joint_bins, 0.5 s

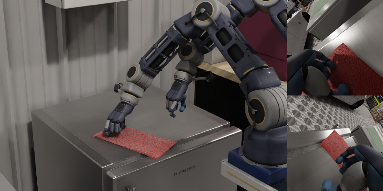R joints 2 42 41 108 19 33 -96, 559 178 59, 0 0 -100, -34 94 0, 25, tips 13 13 91, 14 66 92, 5 36 62, -8 34 56. L joints -10 51 -34 102 157 -35 -64, 657 373 -1, 6 5 -100, 34 -94 -2, 25, tips 13 -13 91, 13 -66 92, 5 -36 63, -9 -34 55. Torso joints 514. Camera -580 1171 745, 74 -55 -38, -59 -80 1

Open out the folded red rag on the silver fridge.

128 128 128 128 128 128 128 82 128 128 128 128 128 128 128 128 128 128 128 128 134 139 142 89 132 99 127 81 128 128 128 128 128 128 128 128 128 128 128 128 128
